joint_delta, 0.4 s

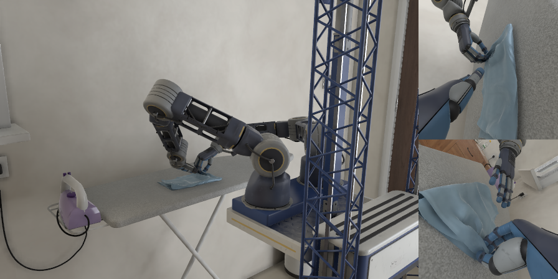R joints 45 96 83 85 -57 46 -64, 771 -40 892, 15 19 -97, 9 98 20, 4, tips 13 35 102, 18 50 104, 4 52 104, -11 50 102. L joints 52 59 52 121 14 -13 -100, 699 141 909, 28 10 -96, -62 78 -10, 25, tips 47 -87 62, 22 -121 81, 4 -129 85, -15 -121 82. Torso joints 600. Camera -619 1012 1498, 76 -60 -25, -62 -79 0

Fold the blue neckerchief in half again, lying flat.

R497499499499500499501497t500502500i500498500m500499500r500498500 L500500500500500500500499t500500500i500501500m500500500r500500500
